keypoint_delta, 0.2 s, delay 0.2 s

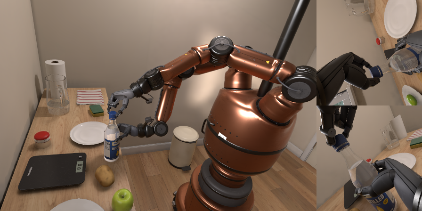R -126 526 678, -65 13 -75, -76 0 65, 57, tips 13 5 104, 18 75 105, 4 75 105, -10 75 102. L -128 416 682, -29 64 -71, 93 0 -38, 15, tips 13 -18 104, 13 -55 104, 5 -37 59, -8 -34 52. Camera 650, 6 46 88, 99 -13 0

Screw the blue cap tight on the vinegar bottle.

R500500500489500510511500490t503541489i500475497m500486498r500493500 L540500471405502557445502563t504464485i506533483m500500497r500500498
